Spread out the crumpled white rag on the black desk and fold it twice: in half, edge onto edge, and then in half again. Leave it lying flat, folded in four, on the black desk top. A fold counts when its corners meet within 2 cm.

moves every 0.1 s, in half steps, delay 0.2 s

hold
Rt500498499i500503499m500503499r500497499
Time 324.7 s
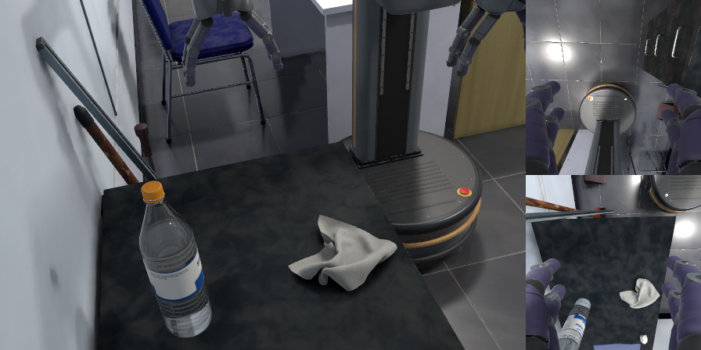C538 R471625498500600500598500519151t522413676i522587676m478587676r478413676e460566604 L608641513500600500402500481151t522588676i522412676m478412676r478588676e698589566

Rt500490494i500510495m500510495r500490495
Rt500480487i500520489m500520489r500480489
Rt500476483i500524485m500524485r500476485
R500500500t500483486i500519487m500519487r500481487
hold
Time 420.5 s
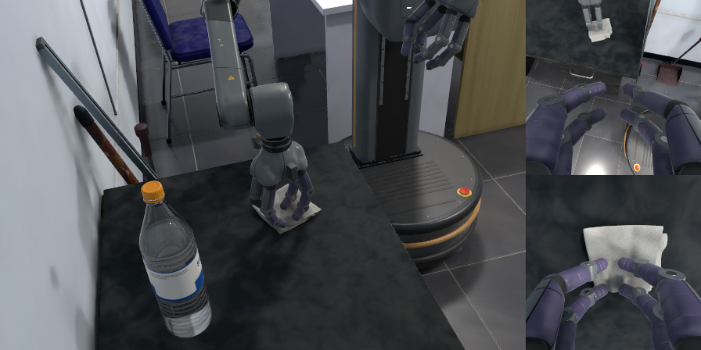C538 R491699469500600500585500553014t522483676i522516676m478516676r478482676e469600568 L571644528447581478462500592023t522521676i522479676m478479676r478521676e707612571

R542502509500500500500r500500501
R546502511e504498496
R549502511m500501500r500501500e507496493
R551502510e510494490
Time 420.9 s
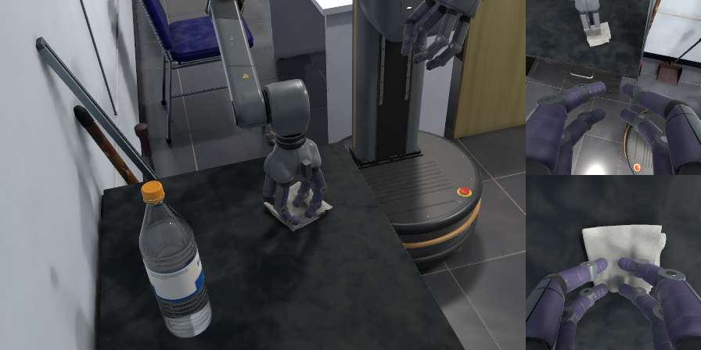C538 R499698471500600500585500553014t522483676i522516676m478516676r478481676e470599568 L571644528447581478462500592023t522521676i522479676m478479676r478521676e707612571

R551502510r500502500
R552502511
R552502511
R552502511
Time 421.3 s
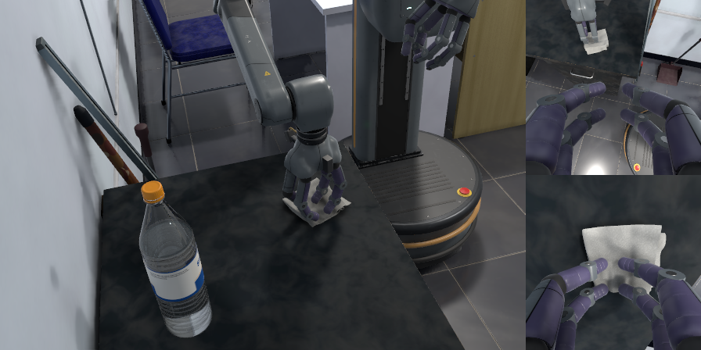C538 R509699473500600500585500553014t522483676i522516676m478517676r478483676e472597566 L571644528447581478462500592023t522521676i522479676m478479676r478521676e707612571

R551502512
R549502511
R545502509
R542502509m500500501
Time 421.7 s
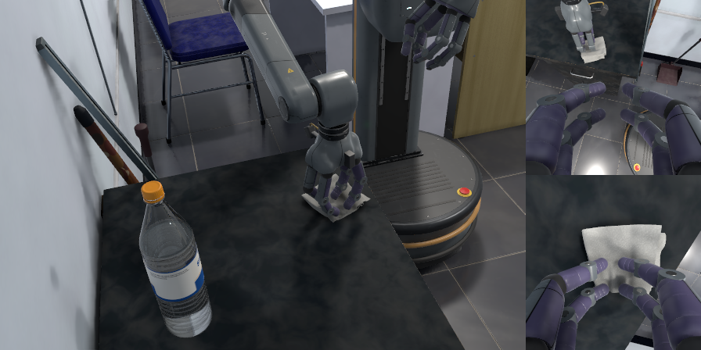C538 R520699475500600499585500553014t522483676i522516676m478517676r478483676e476594563 L571644528447581478462500592023t522521676i522479676m478479676r478521676e707612571

R535502508r500501500
R528502506
R521502505e504504493
R515502505m500501500
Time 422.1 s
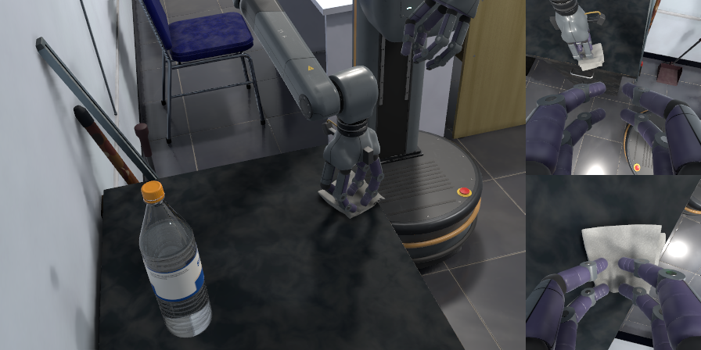C538 R527699476500600500585500553014t522483676i522516676m478516676r478483676e478592561 L571644528447581478462500592023t522521676i522479676m478479676r478521676e707612571

hold
Rr500500499
R503502500
hold
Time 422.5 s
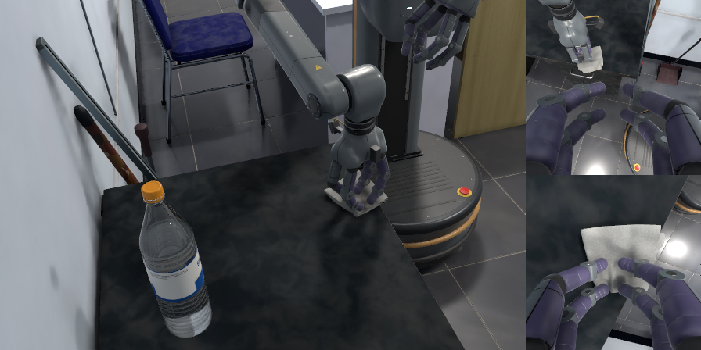C538 R531699477500600500585500553014t522483676i522516676m478516676r478484676e478593561 L571644528447581478462500592023t522521676i522479676m478479676r478521676e707612571

hold
Rm500502500
Rr500499501
R501502501500506500500
R503502503500512500500
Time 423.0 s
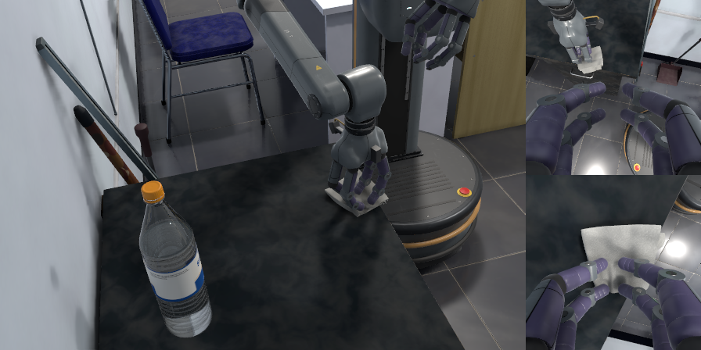C538 R531699477500600500585500553014t522483676i522516676m478516676r478484675e478593561 L571644528447581478462500592023t522521676i522479676m478479676r478521676e707612571

R504500504500518500500
R503502506500522500500
R504502507500526500500
R507500507503528500500
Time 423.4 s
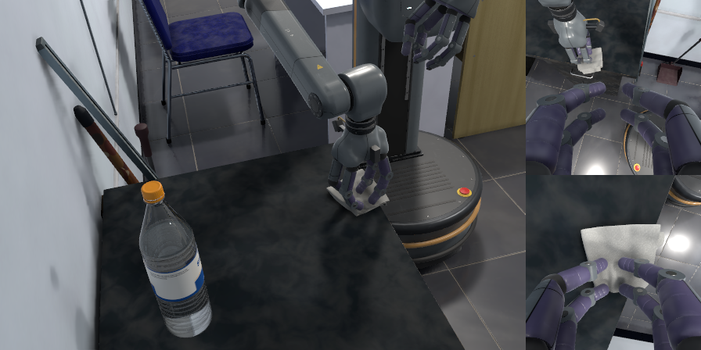C538 R531699478500600499591500542014t522483676i522516676m478517676r478484676e479592561 L571644528447581478462500592023t522521676i522479676m478479676r478521676e707612571

R507502507503528500500m500500501r500499501
R506502506500524500500
R504502504500518500500
R503502503500514500500
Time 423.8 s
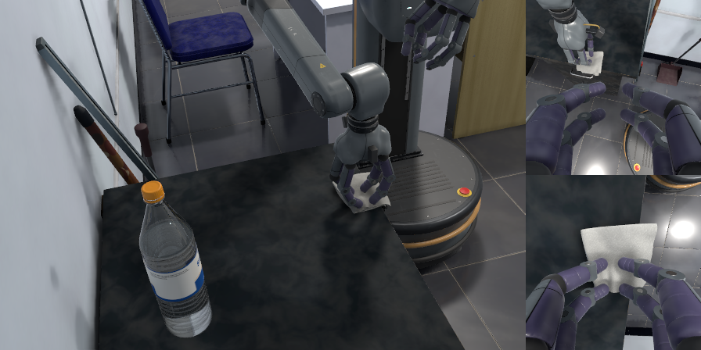C538 R533699479500600500597500523014t522483676i522516676m478517676r478484676e480590561 L571644528447581478462500592023t522521676i522479676m478479676r478521676e707612571

hold
R501502501
hold
hold
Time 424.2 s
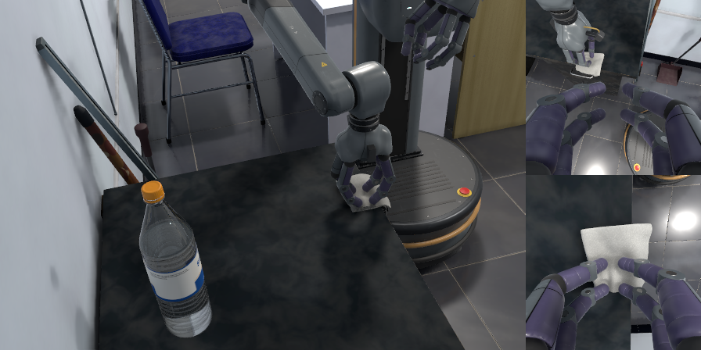C538 R533699480500600499599500516014t522483676i522516676m478517676r478483676e480589561 L571644528447581478462500592023t522521676i522479676m478479676r478521676e707612571

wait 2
R504502502
R508502503m500500499
R511502503
R511502503
R507502502
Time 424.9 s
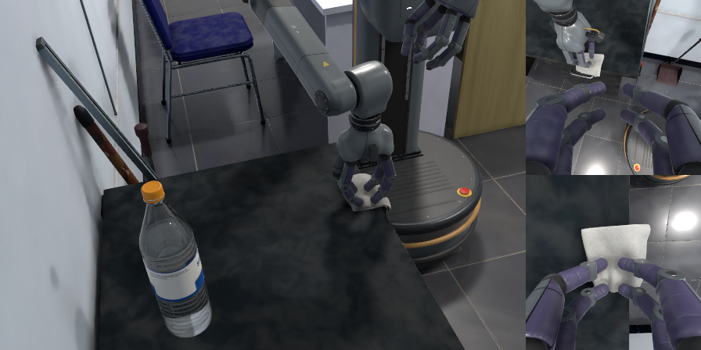C538 R535699480500600499599500516014t522483676i522516676m478516675r478483676e481589561 L571644528447581478462500592023t522521676i522479676m478479676r478521676e707612571

Rm500500501
hold
hold
Rr500500499
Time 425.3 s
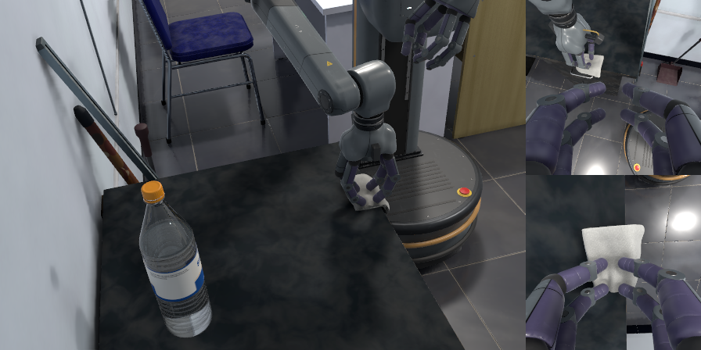C538 R535699480500600499599500516014t522483676i522516676m478516676r478483676e481589560 L571644528447581478462500592023t522521676i522479676m478479676r478521676e707612571

hold
Rm500501500
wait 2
R500502500500508500500r500501501
R497502500500516500500
R494500503501520499500m500501500e496504501
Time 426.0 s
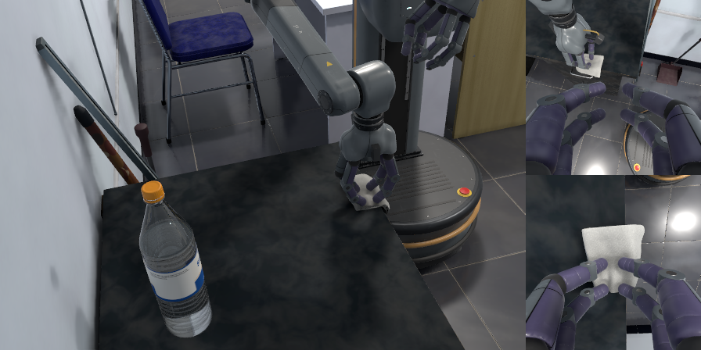C538 R535699480500600500599500516014t522483676i522516676m478516676r478483675e481589560 L571644528447581478462500592023t522521676i522479676m478479676r478521676e707612571

R493502504501524499500
R493502501500526500500r500499501
R493502501501526501500r500498501
R496502501501522501500r500497501
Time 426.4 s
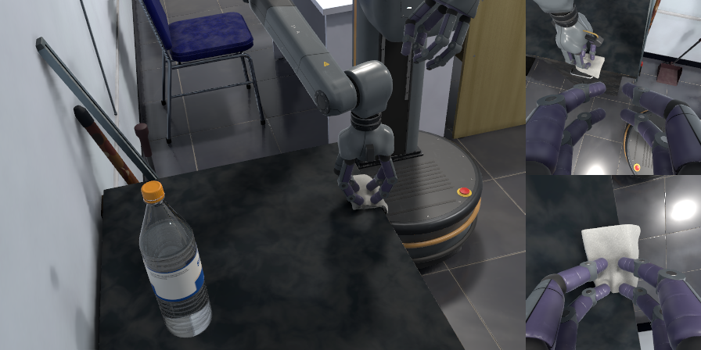C538 R534699481500600499600500497014t522483676i522516676m478517676r478485676e480589561 L571644528447581478462500592023t522521676i522479676m478479676r478521676e707612571

R496502501500518500500
Rr500496501
hold
Rm500499500
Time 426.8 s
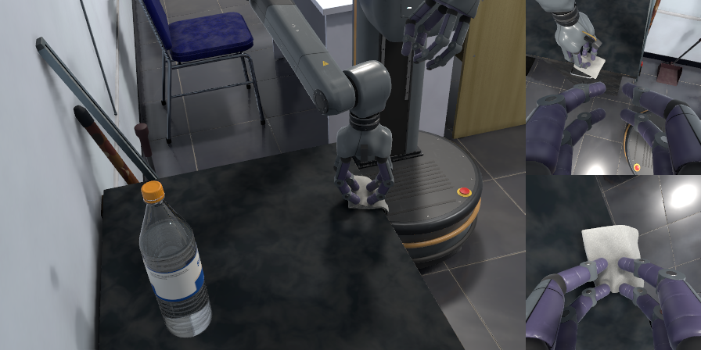C538 R533699481500600500599500484014t522483676i522516676m478517676r478485676e481588561 L571644528446581478462500592023t522521676i522479676m478479676r478521676e707612571

hold
Rr500496501
hold
R496502501
R492502500
R490502501
R489502503
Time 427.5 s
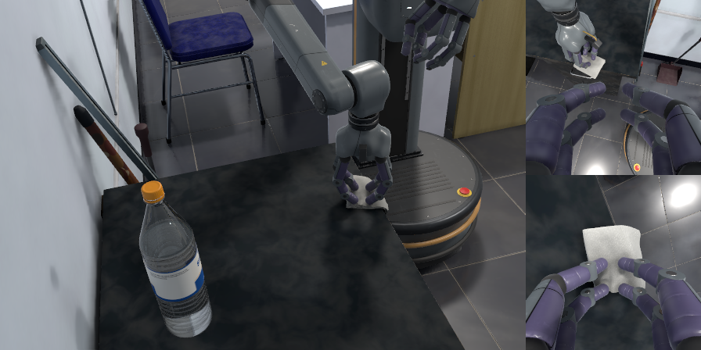C538 R533699481500600500599500484014t522483676i522516676m478516676r478483676e480588562 L571644528446581478462500592023t522521676i522479676m478479676r478521676e707612571

R487502504
R487502501
R487502501
R486502503
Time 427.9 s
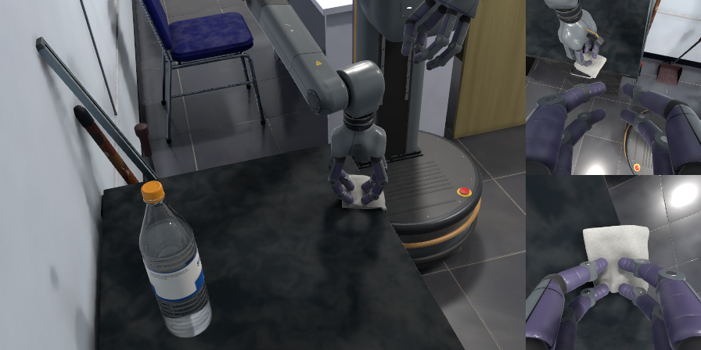C538 R530699481500600500599500484014t522483676i522516676m478516676r478483676e479588563 L571644528446581478462500592023t522521676i522479676m478479676r478521676e707612571

R486502503
R486502503m500500501
Rr500497502
hold
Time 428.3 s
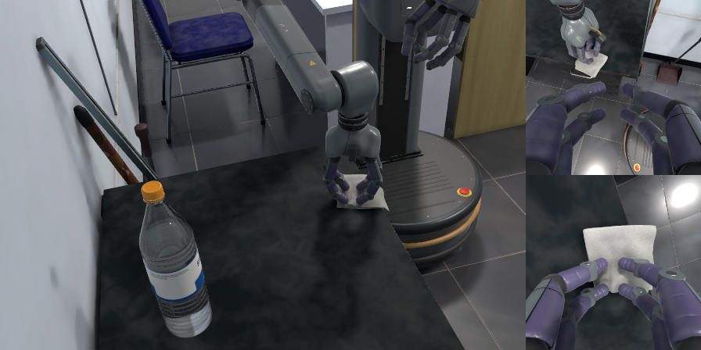C538 R528699482500600500599500484014t522483676i522516676m478516676r478483676e477589564 L571644528446581478462500592023t522521676i522479676m478479676r478521676e707612571

R499502501
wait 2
Rm500501500
Rr500497501
R497502500m500501499
R492502500
R486502500e490510504
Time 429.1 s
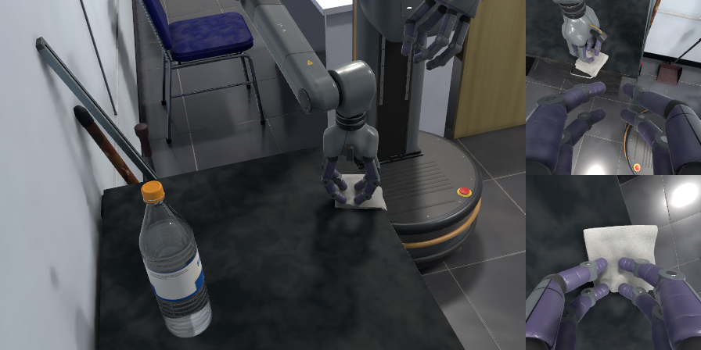C538 R527699482500600500599500484014t522483676i522516676m478517676r478483676e477589565 L571644528447581478462500592023t522521676i522479676m478479676r478521676e707612571

R482502498
R477502497
R473502498m500500501
R468502498
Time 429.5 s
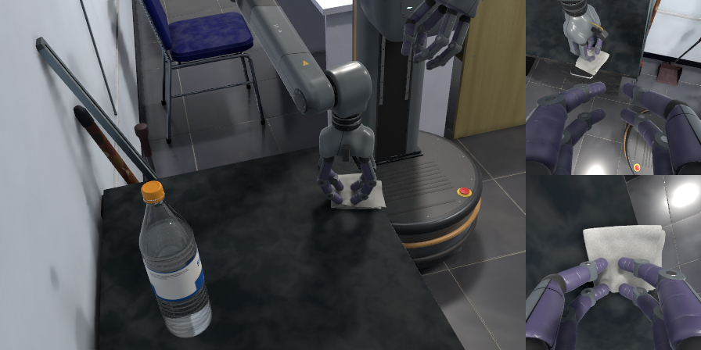C538 R524699482500600500599500484014t522483676i522516676m478517676r478484676e475590566 L571644528447581478462500592023t522521676i522479676m478479676r478521676e707612571

R463502496r500497500
R460502496m500499500
R458502496
R455502496
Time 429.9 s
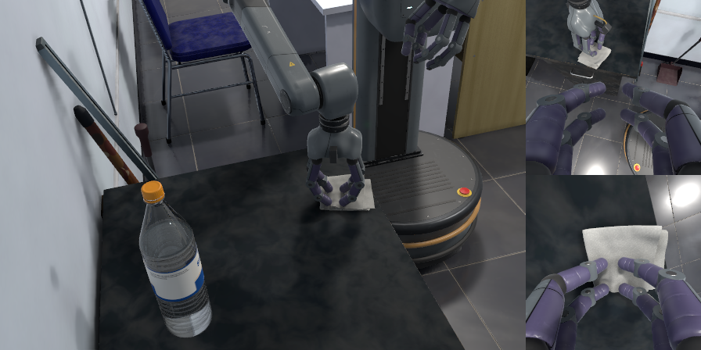C538 R517699481500600500599500484014t522483676i522516676m478517676r478483676e472592569 L571644528446581478462500592023t522521676i522479676m478479676r478521676e707612571

R455502496r500498501
R459502498
R463500496
R469502497
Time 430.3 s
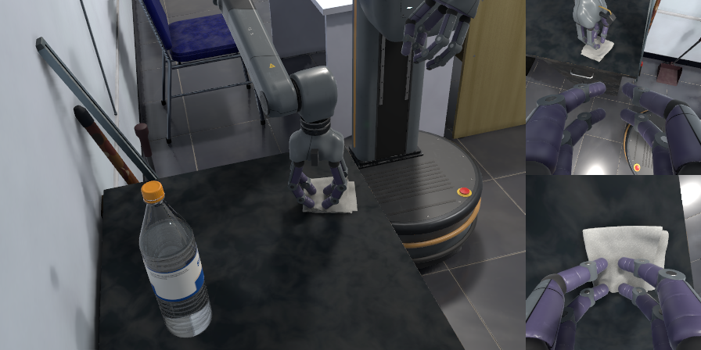C538 R508699481500600500599500484014t522483676i522516676m478516676r478483675e469594572 L571644528446581478462500592023t522521676i522479676m478479676r478521676e707612571

R476502498m500500499r500499501
R483502500
R487502498
Rm500501500r500498502
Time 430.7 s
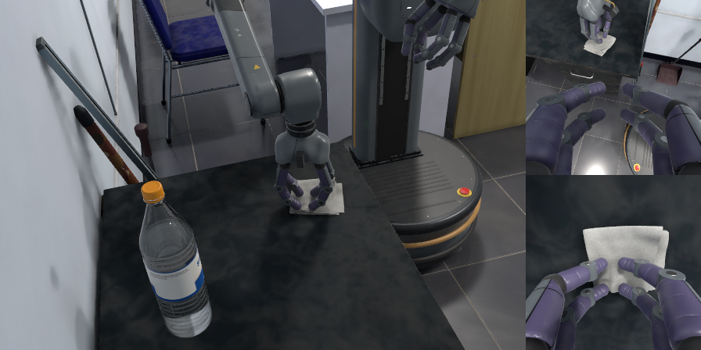C538 R501699480500600500599500484014t522483676i522516676m478516676r478483676e467596574 L571644528446581478462500592023t522521676i522479676m478479676r478521676e707612571

hold
Rr500497502
hold
hold
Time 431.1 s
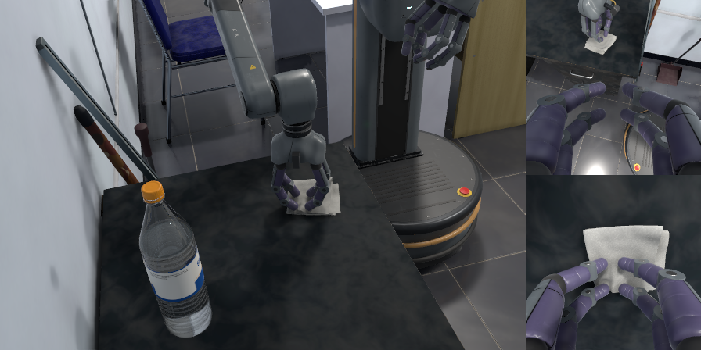C538 R500699480500600500599500484014t522483676i522516676m478517675r478484676e467596574 L571644528447581478462500592023t522521676i522479676m478479676r478521676e707612571

R499502499500500497500m500500501r500496501
R497502500500500494500t500498500i500502500m500502501r500494501e489518508
R500502500500500494500r500493501e490516507
R503502500t500497500i500504500m500503500r500492501
R506502500m500504500r500491501
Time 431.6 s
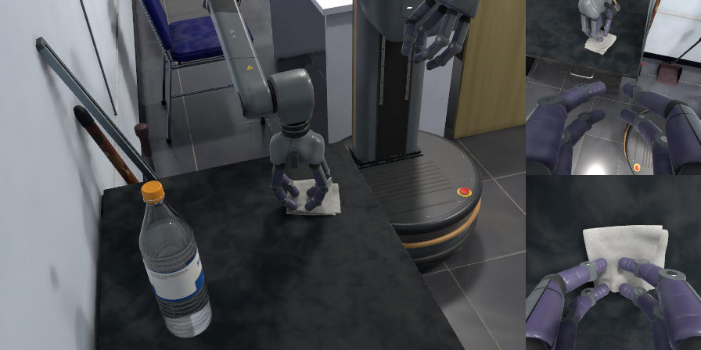C538 R500699480503600499599497484016t522482676i522517676m478517676r478483676e466597575 L571644528446581478462500592023t522521676i522479676m478479676r478521676e707612571

R506502500t500496500i500504500m500505500r500490501
R504502499m500503500r500491501
R503502500m500502500
hold
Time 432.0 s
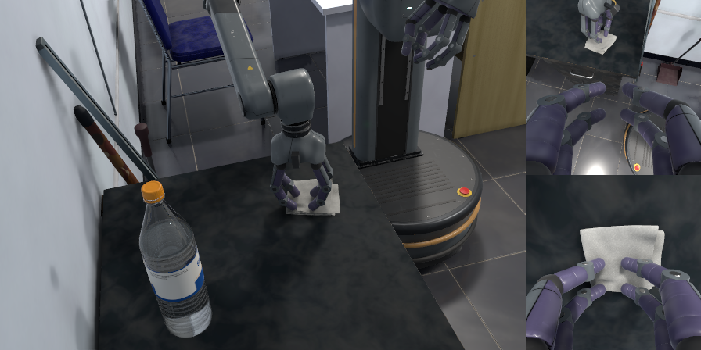C538 R501699480503600499599497484024t522478676i522522676m478522676r478476676e466598575 L571644528447581478462500592023t522521676i522479676m478479676r478521676e707612571

hold
Rr500497501
hold
Rr500498501
Rr500499501
hold
Rr500499501
R501504499500500503500r500499501
R503504500501500507500r500500501
hold
Rt500498500i500502500m500502500r500498501
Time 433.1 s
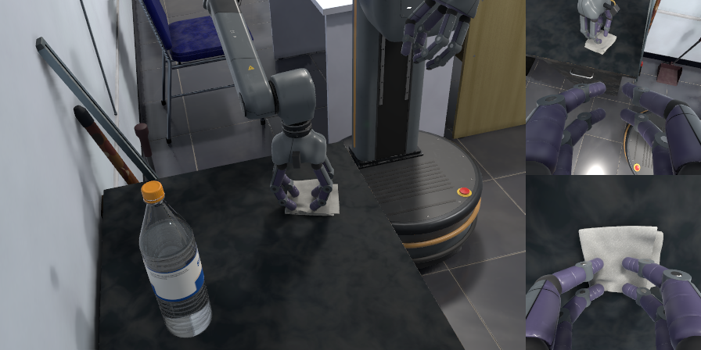C538 R501699480501600499599499483026t522477676i522522676m478523676r478476676e467596574 L571644528447581478462500592023t522521676i522479676m478479676r478521676e707612571

R501504499m500503500
R504504499t500496500i500505500m500506500r500495501
R506504500i500504500m500506500
R506504500r500495500
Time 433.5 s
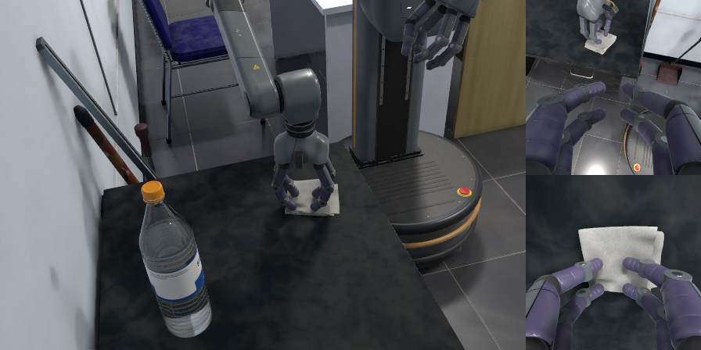C538 R502699480500600500599500483029t522476676i522524676m478524676r478475676e468596573 L571644528447581477462500592023t522521676i522479676m478479676r478521676e707612571

Rm500503500
R503504500
Rm500502501
hold
